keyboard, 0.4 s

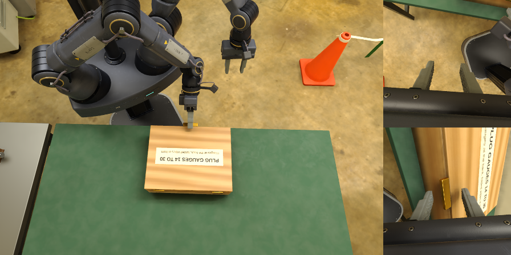R -12 891 381, -3 74 -67, -3 -67 -74, 50. L 155 770 545, 1 99 -17, -100 0 -4, 45. Base. Camera 1002, -1 93 37, 100 1 0

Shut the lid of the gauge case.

R> r63 w11
